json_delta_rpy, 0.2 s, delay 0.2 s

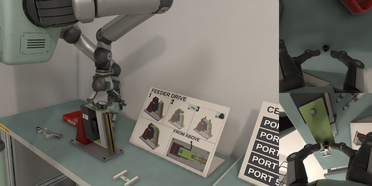R 348 -94 211, 0 0 -100, 98 -18 0, 23, tips 0 -21 129, 23 103 129, 0 19 131, -23 102 129. L 534 53 24, -2 -1 -100, 82 58 -2, 24, tips 0 22 129, 23 -102 129, 0 -20 131, -23 -102 129. Base. Camera -307 -938 598, 70 66 -28, 70 -71 6

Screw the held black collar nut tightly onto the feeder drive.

{"right": {"grip": 0.10, "thumb": {"thumb_x": 0.0, "thumb_y": 1.5, "thumb_z": 0.0}, "middle": {"middle_x": 0.0, "middle_y": -1.6, "middle_z": 0.0}}}
